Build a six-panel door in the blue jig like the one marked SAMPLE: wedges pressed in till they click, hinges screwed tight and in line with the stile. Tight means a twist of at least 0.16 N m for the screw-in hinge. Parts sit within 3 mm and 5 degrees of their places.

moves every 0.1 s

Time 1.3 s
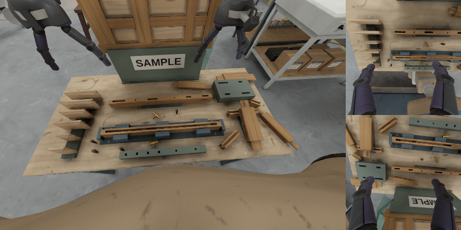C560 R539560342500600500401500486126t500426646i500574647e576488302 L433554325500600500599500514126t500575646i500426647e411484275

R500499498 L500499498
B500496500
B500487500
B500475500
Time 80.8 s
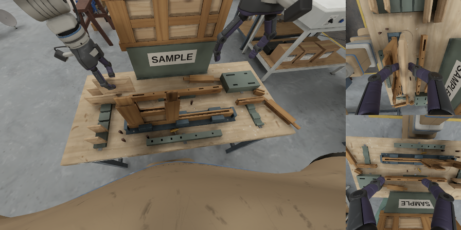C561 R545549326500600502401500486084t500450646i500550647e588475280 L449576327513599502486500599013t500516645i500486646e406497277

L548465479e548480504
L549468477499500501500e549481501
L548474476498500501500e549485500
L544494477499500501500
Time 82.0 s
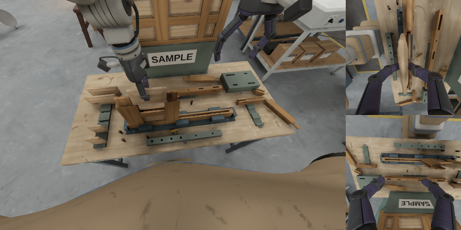C561 R544549326500600502401500486084t500450646i500550647e588475280 L479577315509600501486500599013t500516645i500486646e427494281

hold
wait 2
L498501496
hold
hold
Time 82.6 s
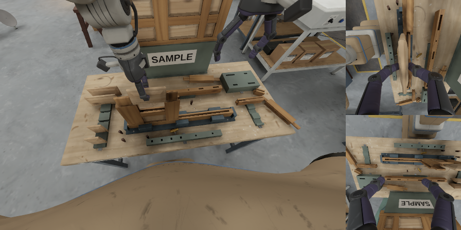C561 R544549326500600502401500486084t500450646i500550647e588475280 L479577316509600501486500599013t500516645i500486646e427494281

hold
L499502499
L498503502
L498504504499500500500
L497504504
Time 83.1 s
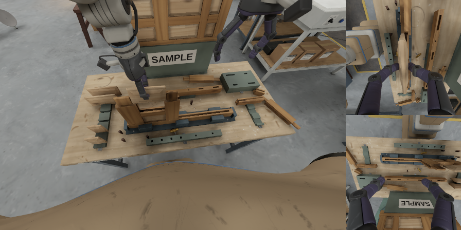C561 R544549326500600502401500486084t500450646i500550647e587475280 L479578318509600501487500599013t500516645i500486646e427494282

L497505502499499500500
L498505500
L499507498
L499508497
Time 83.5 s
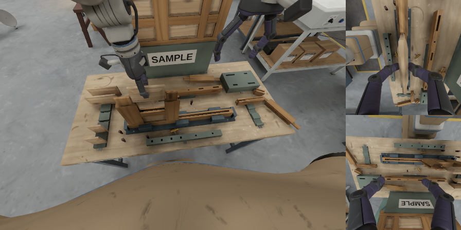C561 R544549326500600502401500486084t500450646i500550647e587475280 L478580320509600500486501599013t500516645i500486646e428496282

L500507496
L501504496
L500503496500500499500
L499504495500500498500
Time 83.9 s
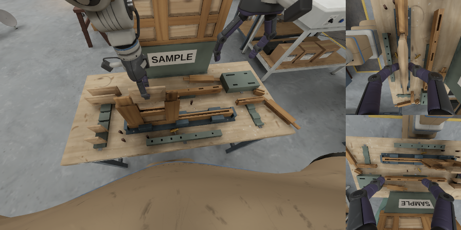C561 R544549326500600502401500486084t500450646i500550647e587475280 L478581320510600500486501599013t500516645i500486646e428497283

L497505495500500497500
L497506496500500497500
L498507496500500498500
L499507496
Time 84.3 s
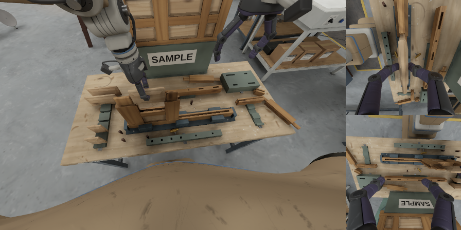C561 R545549326500600502401500486084t500450646i500550647e588475280 L478583320513599501486501599013t500516645i500486646e424498284

L500508496
L500509496
L499516496
L499522496
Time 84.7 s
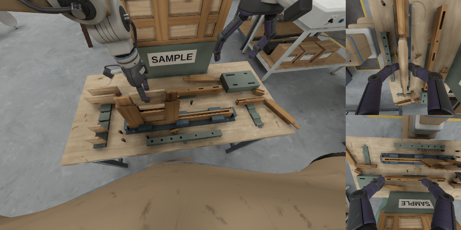C561 R544549326500600502401500486084t500450646i500550647e587475280 L478587320514599501486501599013t500516645i500486646e424501285

L499526496
L499525496
L499519496
L499512497
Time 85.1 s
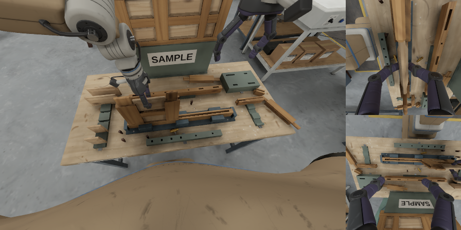C561 R544549326500600502401500486084t500450646i500550647e588475280 L478597319514599501486501599013t500516645i500486646e424507287

L499509497
L499508496
L500506496
hold
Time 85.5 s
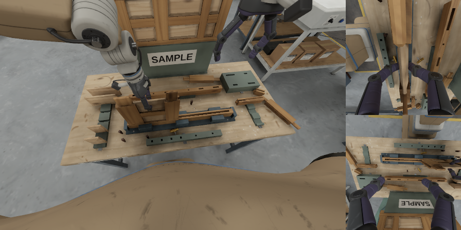C561 R545549326500600502401500486084t500450646i500550647e588475280 L478599320514599501486501599013t500516645i500486646e424508288

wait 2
L499501496t500487495i500521491
Lt500499500i500501500
Lt500502500i500498500
L499500497t500504500i500496500
L499497497t500510500i500490500
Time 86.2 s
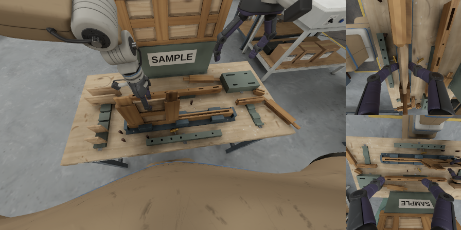C561 R544549326500600502401500486084t500450646i500550647e587475280 L477599320514599501486501599019t500519645i500483646e424508288

L498492496t500511501i500488500
L497481495t500506501i500492500
L496472495
L497479496
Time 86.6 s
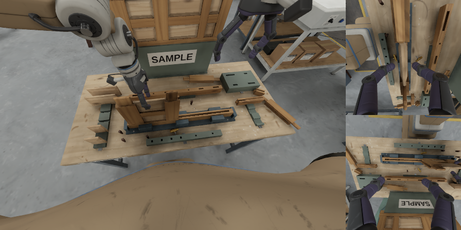C561 R544549326500600502401500486084t500450646i500550647e588475280 L476592319514599501486501599038t500527646i500473646e422504286

L499492496
hold
hold
L499488497e509496499
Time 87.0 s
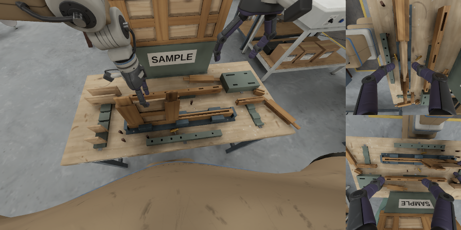C561 R545549326500600502401500486084t500450646i500550647e588475280 L476589319514599501486501599037t500527646i500473646e422503285

L499477496
L500481496
L500494496
hold
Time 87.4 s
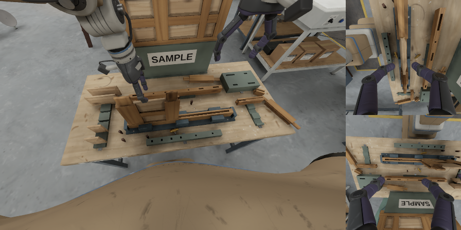C561 R544549326500600502401500486084t500450646i500550647e587475280 L476582320514599501486501599037t500527646i500473646e423498283

hold
hold
hold
B502501500
B509505500
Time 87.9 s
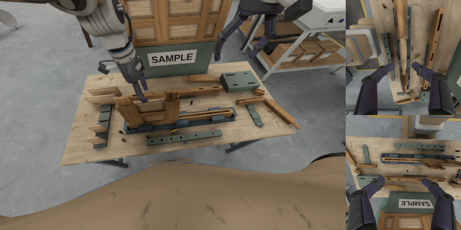C561 R544549326500600502401500486084t500450646i500550647e587475280 L476582320513599501486501599037t500527646i500473646e423498283

B518511500
L498502497 B526515500
B531518500
B534520500
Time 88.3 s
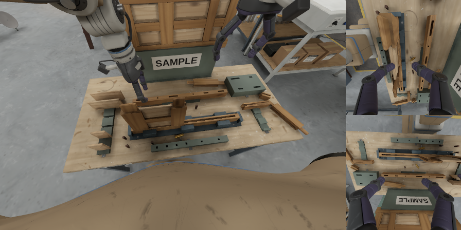C561 R544549327500600502401500487084t500450646i500550647e588475281 L476582321513599501486501599037t500527646i500473646e424498284

B534520500
R499502502 L499502501 B529516500
L500500501 B521512500
R500502505500500500500 L500501505 B512507500
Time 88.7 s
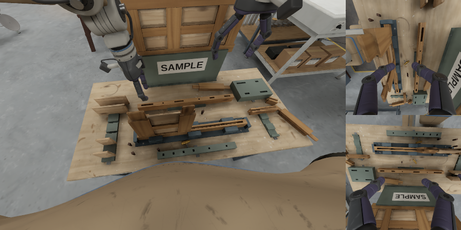C560 R544549331500600502401500487084t500450646i500550647e585475287 L476583324514599501486501599037t500527646i500473646e424499289

R501501504 L501501504500500500500
hold
L501498498
R500499499
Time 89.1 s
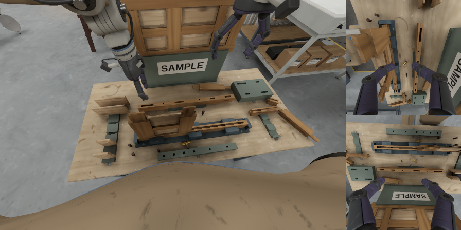C560 R544549332499600502401500487084t500450646i500550647e583476289 L475583325514599501486501599037t500527646i500473646e424499290

hold
hold
hold
hold
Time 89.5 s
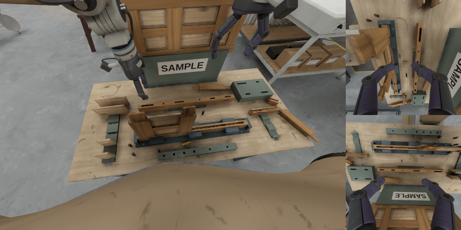C560 R544549332499600502401500487084t500450646i500550647e583476289 L475583325514599501486501599037t500527646i500473646e424499290

L481511502500500501500
L462525507500500502500
L449533509500500504500
L448533510500500506500
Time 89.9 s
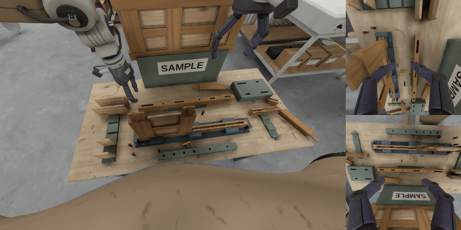C560 R544549332499600502401500487084t500450646i500550647e583476289 L460593328510600500486501599037t500527646i500473646e417504291

L448533510499500507500
L448534509499500508500
L448533509500500509500
L448533510500500509500e492526506
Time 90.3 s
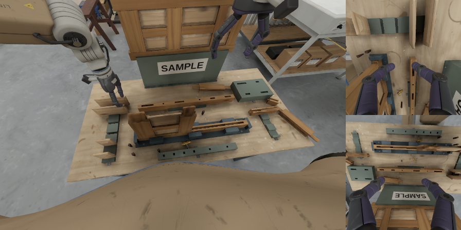C560 R544549332499600502401500487084t500450646i500550647e583476289 L439607333499600499486501599037t500527646i500473646e412511292

L449532510500500509500e491531506
L449532510500500508500e491533505
L455529508500500508500e495529504
L463524506500500507500
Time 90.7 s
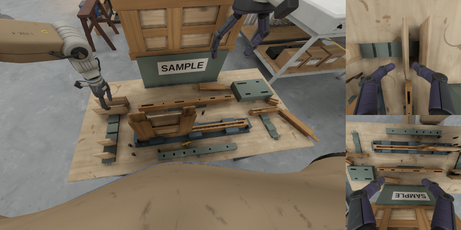C560 R544549332500600502401500487084t500450646i500550647e583476289 L419620336489599497486501599037t500527646i500473646e408523294

L481513503
L493503501
hold
hold
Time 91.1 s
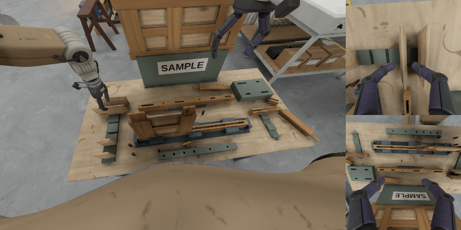C560 R544549332500600502401500487084t500450646i500550647e583476289 L415622337487599497486501599037t500527646i500473646e408526294

L501499499
hold
L500504499
L499512499501499500500e501514502
L498518498e500520502
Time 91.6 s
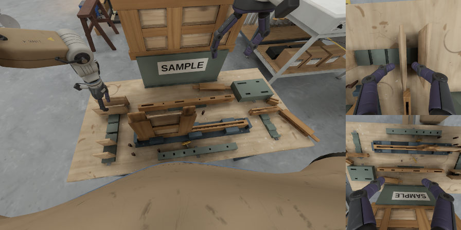C560 R544549332500600502401500487084t500450646i500550647e583476289 L415625338487599498486500599037t500527646i500473646e408528295

R500499499 L498518498e501520501
L498516498e503515501
L498514498
L499509498
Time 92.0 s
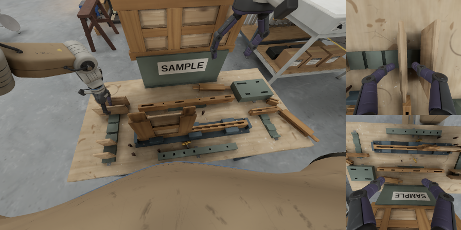C560 R544549332500600502401500487084t500450646i500550647e583476289 L414633337487599498485500599037t500527646i500473646e408534295

hold
L500500499
hold
Lt500495500i500505500
hold
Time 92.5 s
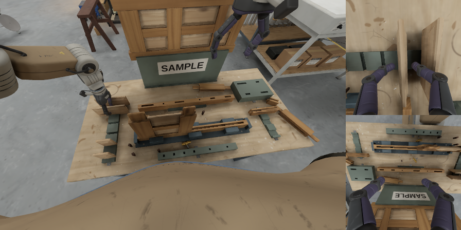C560 R544549332500600502401500487084t500450646i500550647e583476289 L414634337487599498485500599036t500526646i500474646e408535295

Lt500495500
Lt500495500i500505500
Lt500495500i500505500
Lt500495500
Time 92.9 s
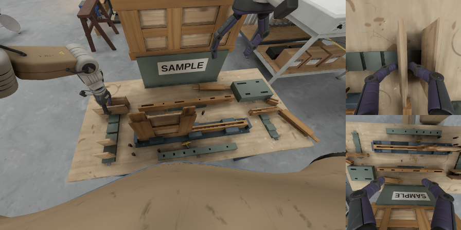C560 R544549332500600502401500487084t500450646i500550647e583476289 L414634337487599498485500599023t500519646i500480646e408535295

Lt500495500i500505500
Lt500495500i500505500
Lt500499500i500501500
Lt500490495i500516493
Lt500480489i500530484
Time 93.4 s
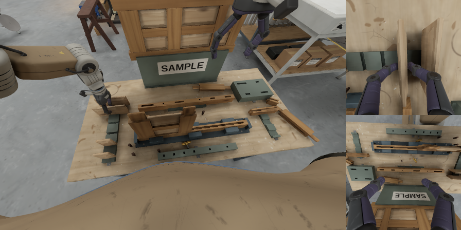C560 R544549332500600502401500487084t500450646i500550647e583476289 L414634337487599498485500599016t500516646i500483647e408535295

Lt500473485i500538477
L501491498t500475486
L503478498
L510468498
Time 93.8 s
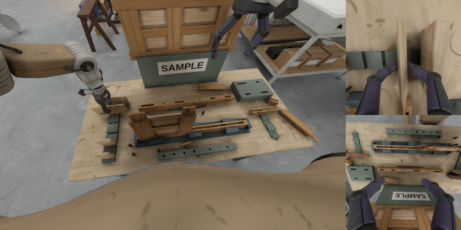C560 R544549332500600502401500487084t500450646i500550647e583476289 L415631337487599498485500599013t500514645i500484646e407533295

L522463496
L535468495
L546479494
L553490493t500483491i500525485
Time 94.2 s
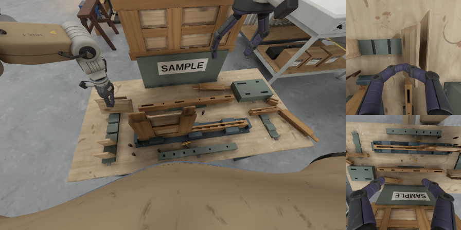C560 R544549332500600502401500487084t500450646i500550647e583476289 L427619336486599499485499599000t500505641i500495641e412526296

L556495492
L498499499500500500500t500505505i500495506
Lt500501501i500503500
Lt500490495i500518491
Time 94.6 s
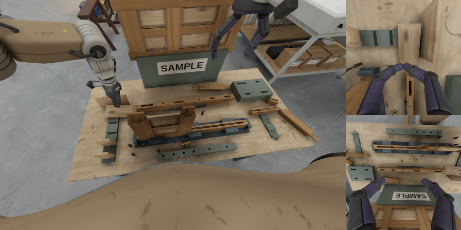C560 R544550332499600502401500487084t500450646i500550647e582476289 L432618336486599499485499599000t500508644i500493645e414526297

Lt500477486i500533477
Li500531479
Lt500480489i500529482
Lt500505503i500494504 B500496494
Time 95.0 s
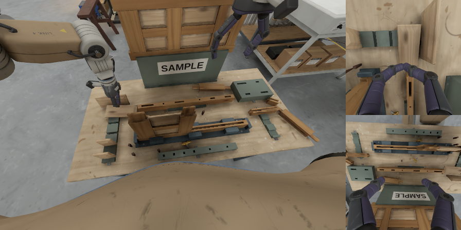C560 R544549332499600502401500487084t500450646i500550647e583476289 L433618336486599499485499599000t500506643i500496643e415526297

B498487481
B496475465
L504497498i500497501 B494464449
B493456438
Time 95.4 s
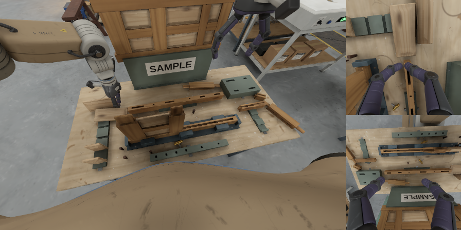C560 R545549332500600502401500487084t500450646i500550647e585476289 L434618336487599499485499599003t500510646i500490647e417526297

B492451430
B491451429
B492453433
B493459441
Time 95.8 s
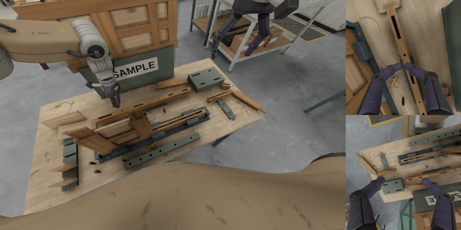C560 R544549332499600502401500486084t500450646i500550647e583476288 L432618335486599498485500599004t500511646i500490647e414526296

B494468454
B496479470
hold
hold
